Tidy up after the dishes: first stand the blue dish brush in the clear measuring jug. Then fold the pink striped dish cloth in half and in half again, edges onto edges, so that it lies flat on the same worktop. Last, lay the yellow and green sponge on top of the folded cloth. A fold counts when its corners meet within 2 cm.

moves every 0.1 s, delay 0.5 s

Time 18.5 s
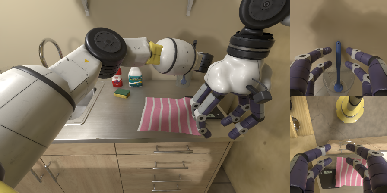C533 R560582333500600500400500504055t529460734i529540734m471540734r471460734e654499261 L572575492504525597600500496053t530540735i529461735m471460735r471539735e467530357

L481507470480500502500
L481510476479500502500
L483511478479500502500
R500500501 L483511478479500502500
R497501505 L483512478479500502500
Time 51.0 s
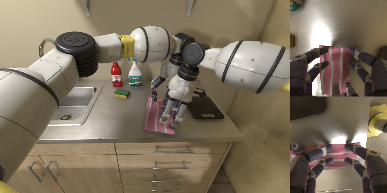C533 R529617385476597503484499401045t529465734i529535734m471535734r471465734e630543298 L528616429479598505598521494077t530551734i529449734m471449735r471548734e442533367

L495503502
L494503502
L493502502r500501500
L493502502
L495502502r500499500
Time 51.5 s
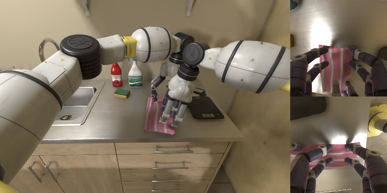C533 R528617385476597503484500401045t529465735i529536735m471535734r471465734e630543298 L528616430479598501598521493077t530551735i529449734m471449735r471552735e445535367

Ri500501500 Lr500498500
hold
L499502500r500498500
Lr500498500
hold
